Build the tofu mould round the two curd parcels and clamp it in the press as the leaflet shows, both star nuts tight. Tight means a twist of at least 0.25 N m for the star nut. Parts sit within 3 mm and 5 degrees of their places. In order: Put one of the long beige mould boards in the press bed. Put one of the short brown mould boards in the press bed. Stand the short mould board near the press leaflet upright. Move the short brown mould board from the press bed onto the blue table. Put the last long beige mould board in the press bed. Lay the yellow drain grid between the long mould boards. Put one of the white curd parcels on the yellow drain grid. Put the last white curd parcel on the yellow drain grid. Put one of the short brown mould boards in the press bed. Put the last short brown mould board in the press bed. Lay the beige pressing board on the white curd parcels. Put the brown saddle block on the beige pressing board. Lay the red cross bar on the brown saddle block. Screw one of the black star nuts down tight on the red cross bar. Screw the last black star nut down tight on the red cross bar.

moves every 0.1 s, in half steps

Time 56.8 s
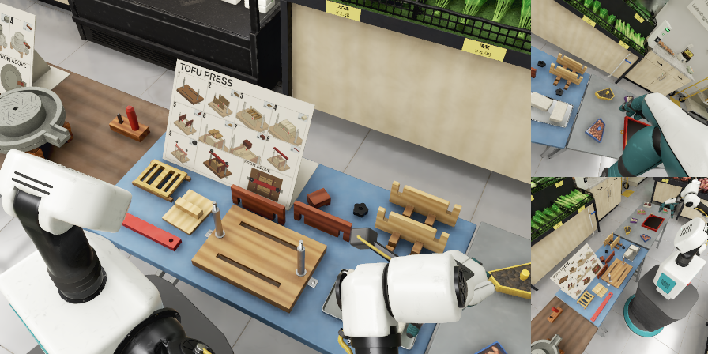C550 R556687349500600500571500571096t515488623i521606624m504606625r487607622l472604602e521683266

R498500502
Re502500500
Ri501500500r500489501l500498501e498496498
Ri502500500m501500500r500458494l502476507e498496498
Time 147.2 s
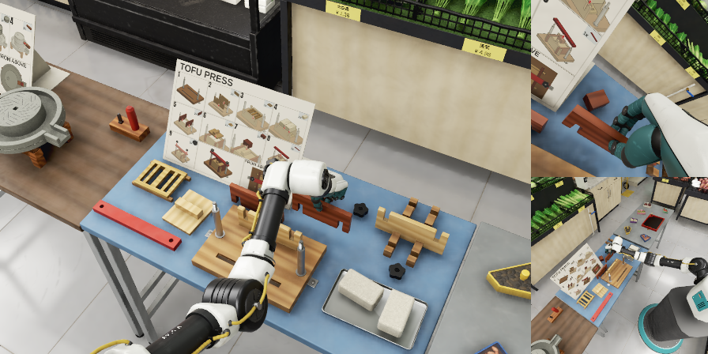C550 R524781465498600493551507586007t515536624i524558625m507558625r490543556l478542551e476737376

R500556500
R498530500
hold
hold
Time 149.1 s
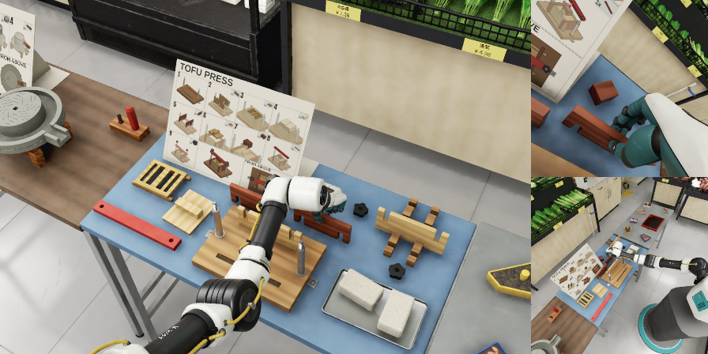C550 R525791465500600494551505586007t515536624i524558625m507558625r490543556l478542551e474739376

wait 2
Rt502509497i499494498m499494497
Rt501500500i500499500m500499500
Rt500498500i500502500m500502500
Rt500497500i500505500m500505500
Rt500491500i500511500m500511500r500499502l500499501
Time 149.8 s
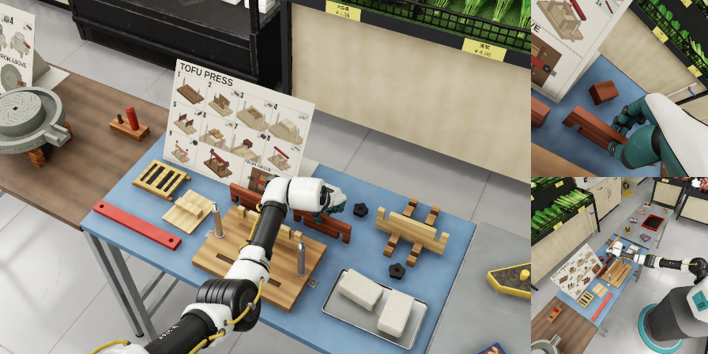C550 R524792465500600494551505586012t515534624i524560626m507560625r490543556l478542551e474739376

Rt500483500i500517500m500517500r500497503l501497503
Rt500486500i500513500m500512500r500498506l501498505
Rt500492500i500507500r500499504
Rm499501500r500500503l500500502
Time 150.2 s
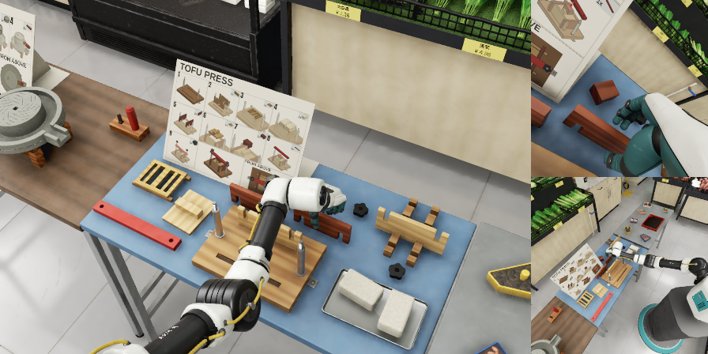C550 R524792465500600494551505586042t515519624i524576626m507575625r490540561l479539555e474739376

Rr500500502l500501503
Rr500500502
Rr500500502
R498490498r500500502l500500501
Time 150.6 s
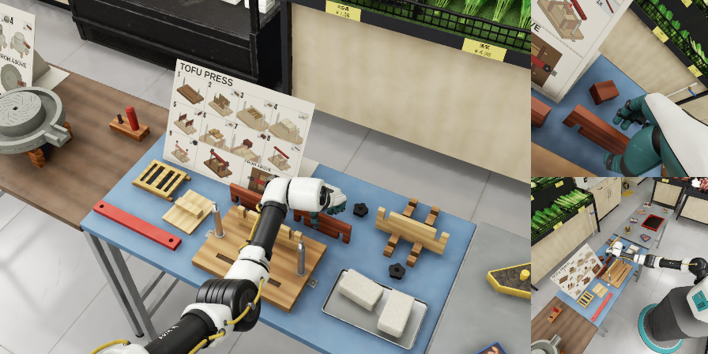C550 R524792465500600494551505586042t515518624i524576626m506575625r490540564l478540558e474739376

R498474498r500500502
R494456496502492500500r500500502l500499501
R486444489504480500500
R481442483504472500500
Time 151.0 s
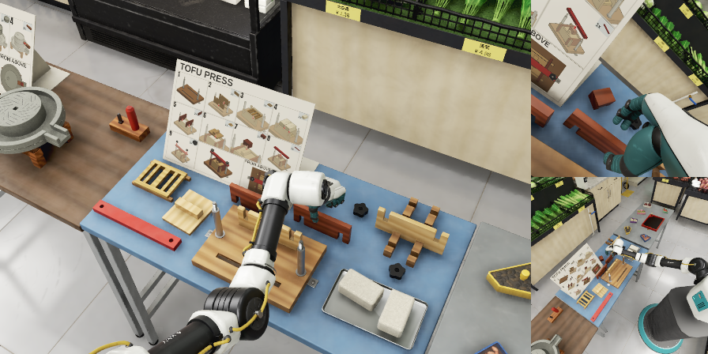C550 R523784464501600495545504589042t515518624i524576626m506575625r490540566l478539559e477740373

R477450483504472500500
R481460487504476502500
R486474491504482502500
R492486494502490502500
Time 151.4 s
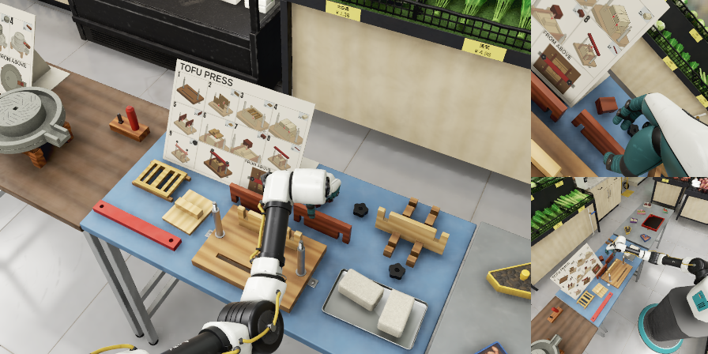C550 R520775462501600499529501596042t515518624i524576626m506575625r490540566l478539559e484741366

R494496496
hold
R498498498
hold
B502499498
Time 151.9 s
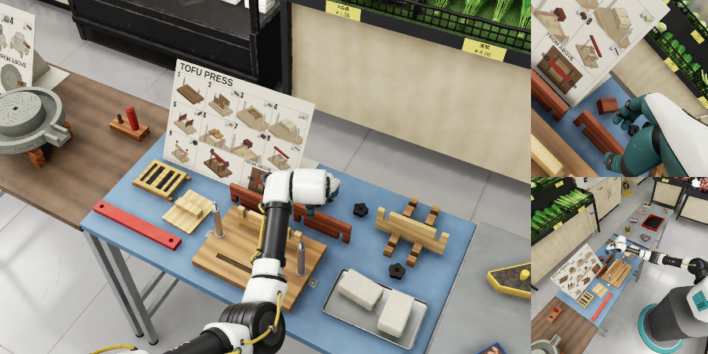C550 R519775462500600499528501596042t515518624i524576626m506575625r490540566l478539559e485741365

B508496491
B518492482
B527488472
B534484464
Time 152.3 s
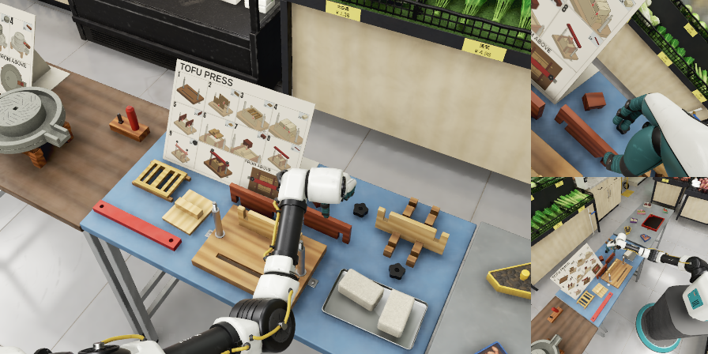C550 R531775462500600499534501594042t515518624i524576626m506575625r490540566l478539559e489741367

B539481459
B543479455
B545478452
B545478452
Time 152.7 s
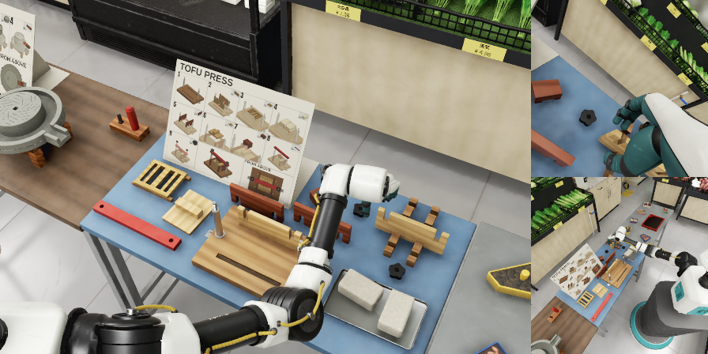C550 R557775461500600499546501589042t515518624i524576626m506575625r490540566l478539559e502741373

B543479455
B538482460
B532485466
B524489475
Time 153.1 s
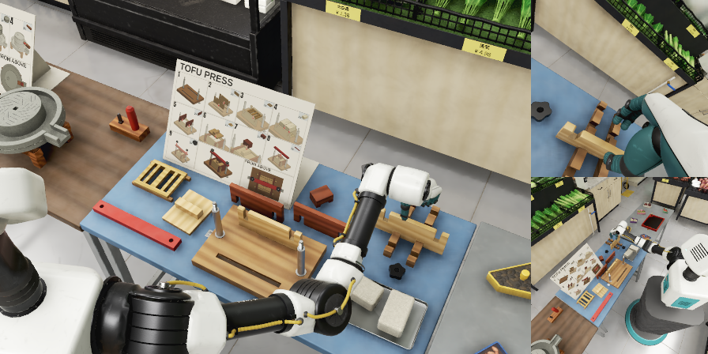C550 R579775458500600498556502583042t515518624i524576626m506575625r490540566l478539559e515741376

B515493484
hold
hold
hold
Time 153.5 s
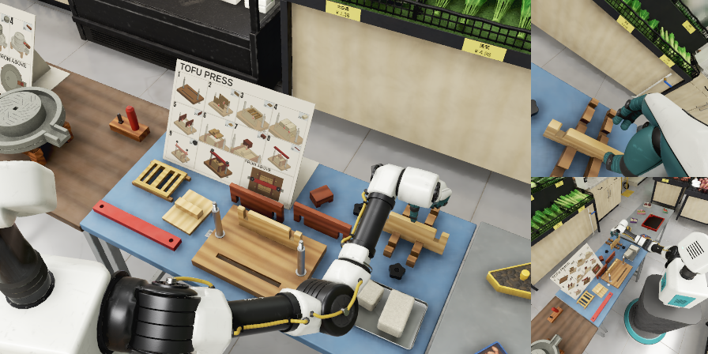C550 R582775456500600499557501582042t515518624i524576626m506575625r490540566l478539559e518741376

R498500500
hold
hold
hold
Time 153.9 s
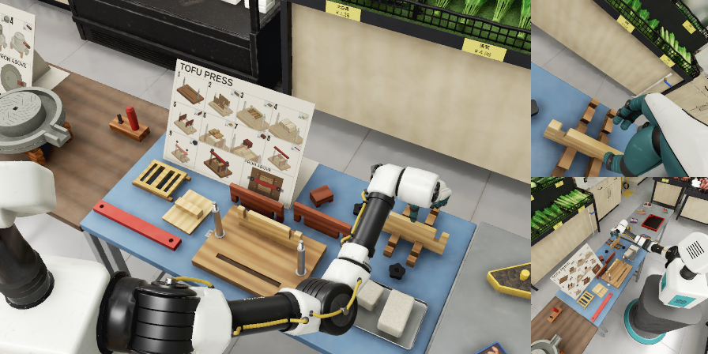C550 R582775457500600498557501582042t515518624i524576626m506575625r490540566l478539559e518741376

R496500498
R494508496502494500500
R490518494502488500500
R490524492502486500500
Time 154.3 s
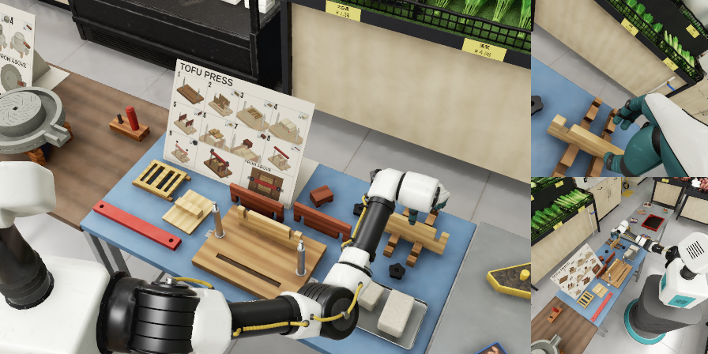C550 R581778456500600499553501585042t515518624i524576626m506575625r490540566l478539559e519741374

R490522494502490500500
R494514496
R496504500500498500500
hold
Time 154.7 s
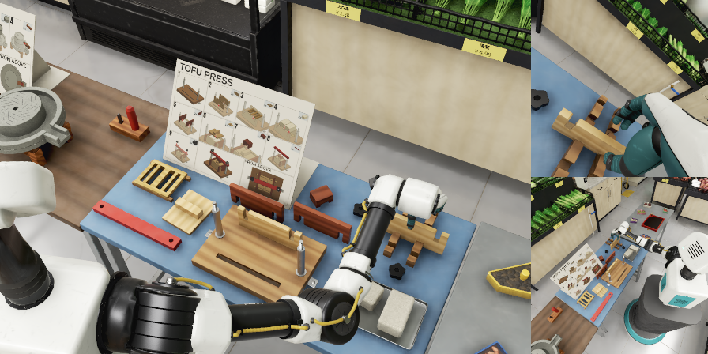C550 R580780455500600500550500587042t515518624i524576626m506575625r490540566l478539559e519742372

hold
R498512498
R498524498
R498536500
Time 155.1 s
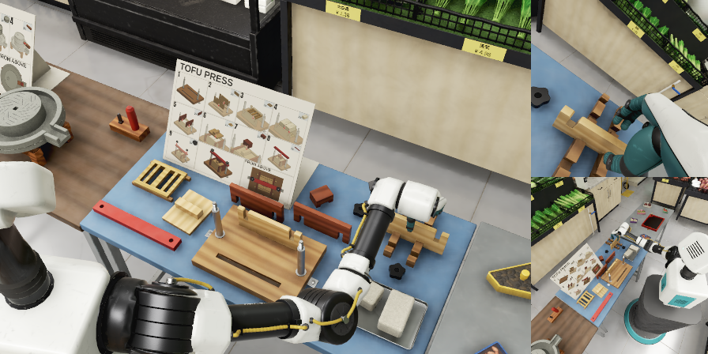C550 R580783455500600500550500587042t515518624i524576626m506575625r490540566l478539559e518743373

R500536500
R498530500
R498520498
hold
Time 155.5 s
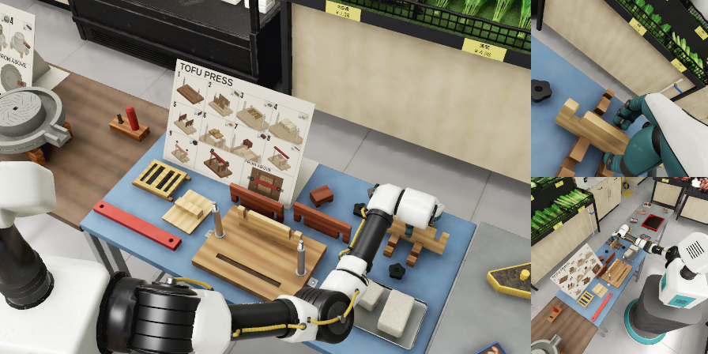C550 R580789455500600500550500587042t515518624i524576626m506575625r490540566l478539559e517744374

hold
hold
R498500500t500505500i500494500m500495500
hold
Rt500505500i500494500m500495500
